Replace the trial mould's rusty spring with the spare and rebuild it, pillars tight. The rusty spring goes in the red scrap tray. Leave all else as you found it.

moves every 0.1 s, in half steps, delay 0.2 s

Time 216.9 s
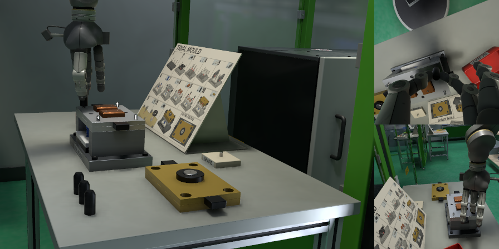C513 R435549540500600500517500599013t500480675i530595676m500516677r470596676e383402507

R499504498500610500500
R499504498498610501500
R499504498499610503500
R499504498500610500500
R499504498500610500500
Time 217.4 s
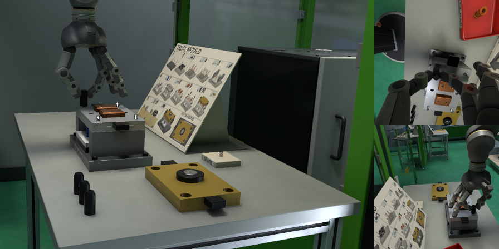C513 R435550540500600500594500534013t500480675i530595676m500516677r470596676e380402514

R497504499500610500500
R497504499500610500500
R497504499500610500500
R498504501501610502500
R498504501501610502500
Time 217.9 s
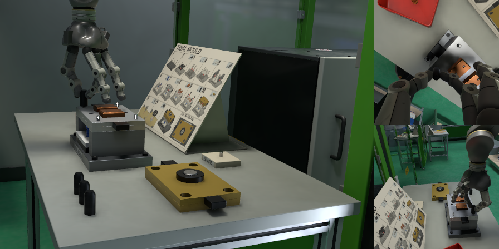C513 R435550540501600500576499435013t500480675i530595676m500516677r470596676e377402521

R498504501500610500500
R498504501500610500500
R498504501500610500500
R501504502500610500500e492508527
R501504502500610500500
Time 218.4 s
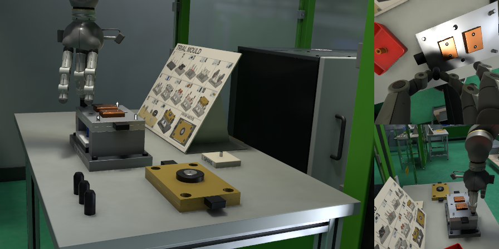C513 R435550540500600500481500402013t500480675i530595676m500516677r470596676e374403528

R501504502500610500500
R501504502500610500500
R501504502500610500500
R503504501500608500500
R503504501500602500500
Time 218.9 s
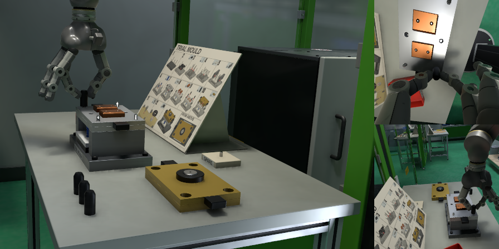C513 R434550540500600500403500477013t500480675i530595676m500516677r470596676e370406537

R503504501499564498500
hold
hold
R503504501500500500500
hold
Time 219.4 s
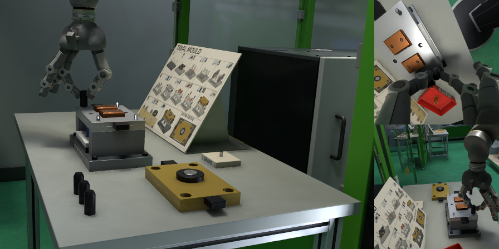C513 R434550540500600500401500516013t500480675i530595676m500516677r470596676e368408543

Rt500513495m500481492r500499500
Rt500504499m500493498
R503504501500496500500t500499500m500501500r500501500
R503504501500482500500t500498500m500501500r500501500
R502504499500464500500
R502502499500434500500
R500500500502406499500
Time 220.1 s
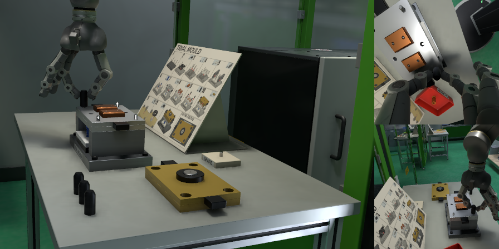C513 R435550540499600500400499502018t500478675i530595676m500520677r470596676e369407542

R500498500502394499500
R500498500500392500500t500501500
R500500500500392500500m500498499
R501500502500392500500m500498499
R500498500500392500500
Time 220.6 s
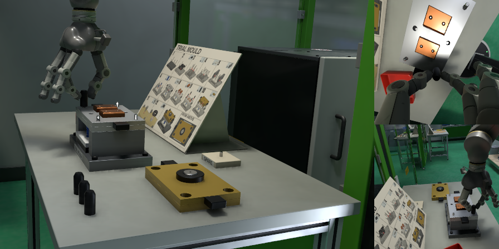C513 R435550540500600500444500417018t500478675i530595676m500519677r470596676e373404532

R500498500500392500500
R500500500501392502500m500497499
R500500500501392502500
R500500500500392500500
R500500500500392500500
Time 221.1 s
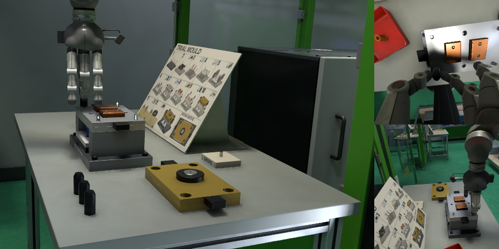C513 R435550540500600500544500410018t500478675i530595676m500519677r470596676e376403524

R500500500500392500500t500502499
R500500500501392502500
R499500498501394502500
R500498500500392500500
R500498500500392500500
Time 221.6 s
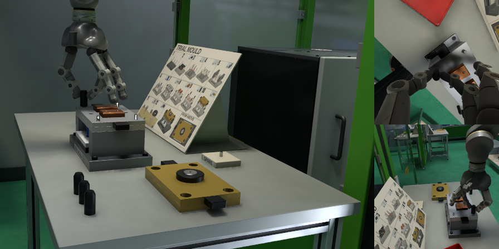C513 R435550540500600500600500503017t500478675i530595676m500518677r470596676e379402517

R500500500500392500500
R501500497500392500500m500497500
R501500497500392500500
R500500500501392502500t500502499
R498500501499392503500
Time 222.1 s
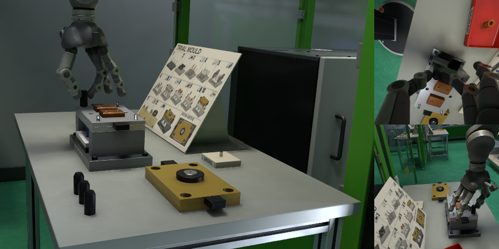C513 R435550540501600500555499583017t500478675i530595676m500519677r470596676e382402511

R500500500500392500500
R500500500500392500500m500497499
R499500498500392500500t500502500
R499500498500392500500
R499500498500392500500e516506466
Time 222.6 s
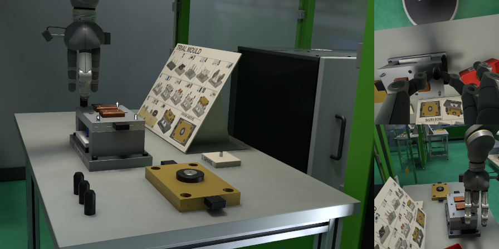C513 R435550540500600500446500584017t500479674i530595676m500519678r470596676e385403504

R500500500500392500500m500496498
R502500499500392500500
R500500500500392500500
R500500500500392500500
R500500500500400500500
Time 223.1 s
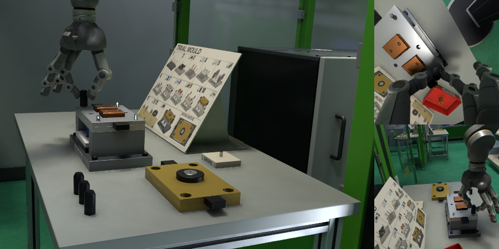C513 R435550540500600500400500495017t500479675i530595676m500519677r470596676e389405495

R500500500500438500500m500496498
hold
Rm500495498
Rt500501499
Rt500501500i500529481m500497499r500528481
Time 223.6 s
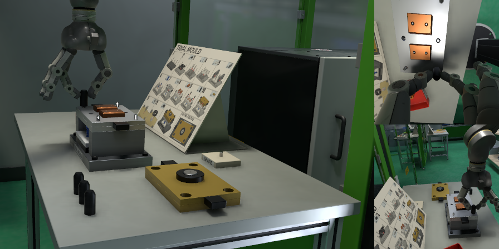C513 R435550540500600500409500458017t500479675i530595676m500519677r470596676e391406492

Rt500507498i500525485m500488496r500524485
Rt500514495i500512493m500478491r500511493
Rt500516494i500493505m500475489r500492505
R502500499500504500500t500516494i500492506m500475489r500492506
R502498499500518500500i500492505r500492505
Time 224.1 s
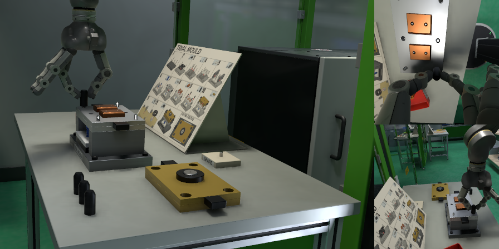C513 R435550540500600500409500459014t500480674i530614666m500517676r470613666e391406492

R500498500500536500500i500493504r500492505
R500500500500566500500r500492505
R500500500500594500500i500494503r500492504
R500500500500606500500i500493503
R500500500500608500500
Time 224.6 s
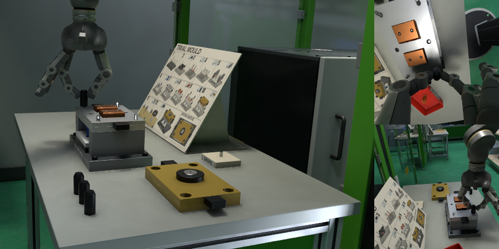C513 R435550540500600500402500518014t500481674i530602673m500518677r470600674e389405496

R500500500500608500500i500494503r500496502
R500500500500608500500
R500500500500608500500
R500500500500608500500
R503500501500608500500
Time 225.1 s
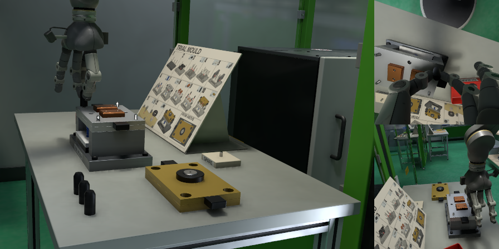C513 R435550540500600500457499590014t500481674i530596676m500518677r470595676e385403503

R503500501500608500500
R502500499500608500500
R502500499498608501500
R503500501498608501500
R502500499499608498500
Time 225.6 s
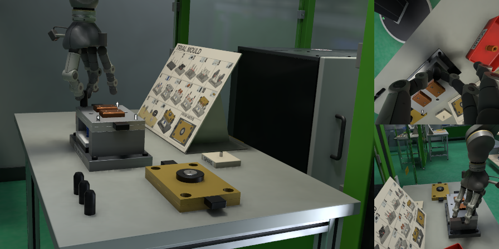C513 R435550540499600500565500576013t500481675i530595676m500517676r470595676e382402510

R502500499499608498500
R502500499500608500500
R502500499500608500500
R502500499500608500500
R502500499500608500500
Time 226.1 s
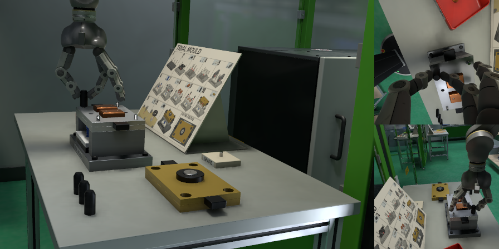C513 R435550540500600500598500481013t500480675i530595676m500517676r470595676e379402517

R502500499500608500500
R500500500499608498500
R500500500499608498500
R502500499500608500500
R502500499500606500500
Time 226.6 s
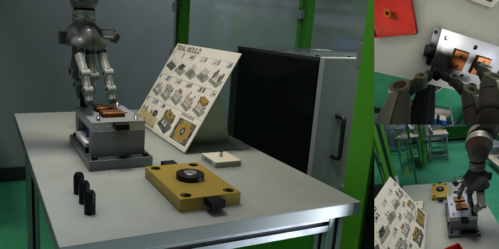C513 R435550540500600500532500405014t500480675i530595676m500517677r470595676e376403525

R500500500500608500500
R500500500500608500500e491506525
R502500499498608501500
R502500499498608501500
R500500500500608500500
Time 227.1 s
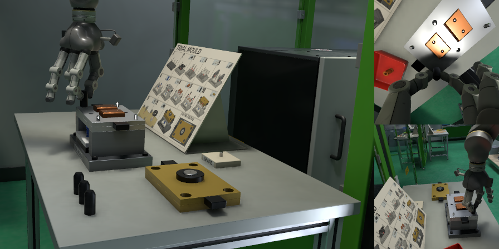C513 R435550540500600500442500418014t500480675i530595676m500517677r470595676e373404532

R500500500500608500500
R500500500500608500500
R500500500500600500500
R500500500500562500500
hold
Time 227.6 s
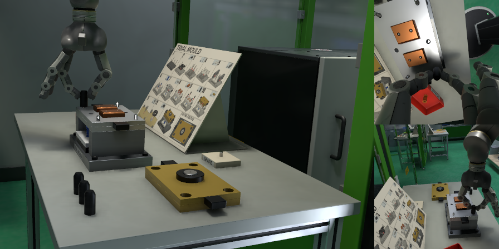C513 R435550540500600501401500513013t500481675i530595676m500517677r470595676e369408543

hold
hold
Rt500508497m500487495
R502500499500496500500t500500501m500499500
R502500499500484500500t500498500m500501500
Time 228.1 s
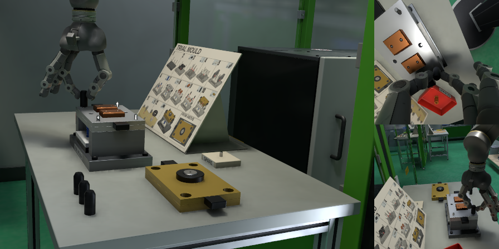C513 R435550540500600501401500516014t500481675i530595676m500518677r470595676e368408544

R500500500500466500500m500501500
R500502500500434500500
R500502500500404500500
R500500500500392500500
R500498500500392500500m500499499
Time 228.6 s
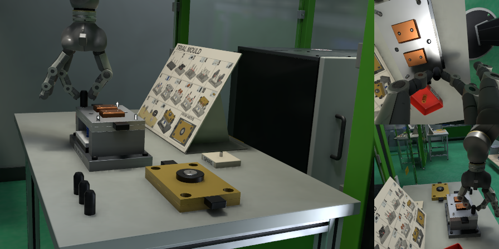C513 R435550540500600500410500457019t500478675i530595676m500520677r470595676e371406539

R500498500500392500500
R500500500500392500500
R500500500500392500500
R500500500500392500500m500499500
R500500500501392502500
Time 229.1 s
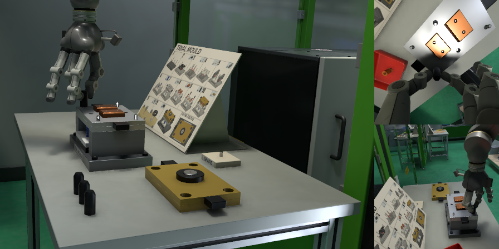C513 R435550540500600499493499400018t500478675i530595676m500520677r470595676e374404530

R500498500501392502500
R500498500502392499500
R499500498500392500500
R499500498500394500500
R500500500501392502500
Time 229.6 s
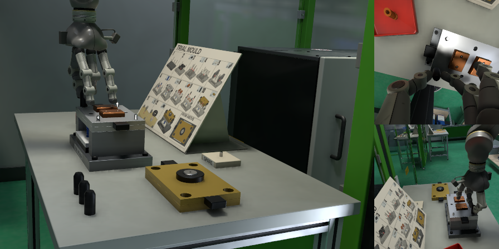C513 R435550540500600499583499444018t500478675i530595676m500520677r470595676e377402522

R499500498501392502500t500501499
R502500499500392500500
R500500500500392500500
R500500500500392500500t500502500
R502500499500392500500
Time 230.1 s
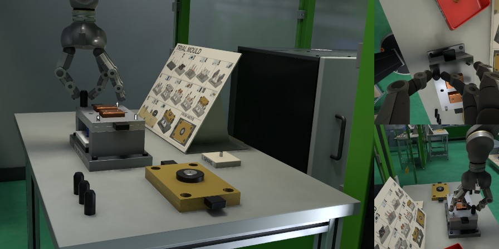C513 R435550540500600500590500544018t500478674i530595676m500519677r470595676e380402515

R502500499500392500500
R500500500500392500500
R500500500500392500500
R500500500500392500500
R500500500500392500500
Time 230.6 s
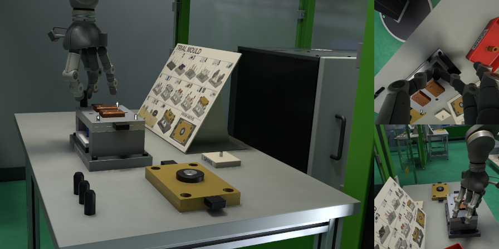C513 R435550540500600500506500600018t500479675i530595676m500520677r470595676e383403508

R500500500500392500500
R500500500500392500500
R500500500498392501500t500501499
R500500500500394500500
R500500500500392500500
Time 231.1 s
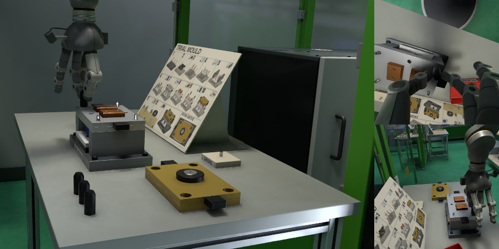C513 R435550540500600500423500563018t500479675i530595676m500520677r470595676e387404501

R499500498500392500500
R500500500500392500500
R501500502500400500500m500498500
R500500500500438500500
R500500500
